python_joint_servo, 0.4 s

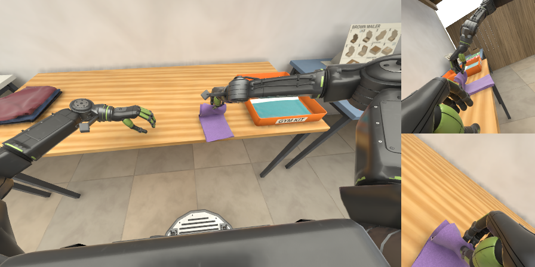R joints 104 36 -117 103 47 -48 85, 581 -114 105, 16 9 -98, 98 11 17, 1, tips 17 43 122, 21 59 126, 4 57 125, -13 54 122, -28 55 109. L joints 61 55 -68 81 142 -63 -71, 485 182 92, -9 -53 -84, -25 83 -50, 31, tips 15 -24 124, 21 -70 125, 4 -70 125, -13 -70 122, -28 -73 109. Torso joints 364. Base. Head -5 52. Camera 98 -6 526, 61 -6 -79, -9 -100 0
right.servo_j([1.818, 0.635, -2.046, 1.792, 0.822, -0.839, 1.479])
right.gripper.move(0.001)
right.move_thumb(0.017, 0.043, 0.122)
right.move_index(0.021, 0.059, 0.126)
right.move_middle(0.004, 0.057, 0.125)
right.move_ring(-0.013, 0.054, 0.122)
right.move_little(-0.028, 0.055, 0.109)
left.servo_j([1.058, 0.968, -1.180, 1.413, 2.482, -1.093, -1.241])
left.gripper.move(0.031)
left.move_thumb(0.015, -0.024, 0.124)
left.move_index(0.021, -0.070, 0.125)
left.move_middle(0.004, -0.070, 0.125)
left.move_ring(-0.013, -0.070, 0.122)
left.move_little(-0.028, -0.073, 0.109)
torso.move(0.364)
base.move(0.000, 0.000, 0.000)
head.move(-0.089, 0.906)

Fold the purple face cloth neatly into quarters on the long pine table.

right.servo_j([1.771, 0.692, -2.034, 1.918, 0.638, -0.908, 1.599])
right.gripper.move(0.000)
right.move_thumb(0.017, 0.055, 0.117)
right.move_index(0.021, 0.049, 0.121)
right.move_middle(0.005, 0.054, 0.123)
right.move_little(-0.028, 0.056, 0.109)
left.move_index(0.021, -0.069, 0.125)
left.move_middle(0.004, -0.071, 0.125)
left.move_ring(-0.013, -0.071, 0.122)
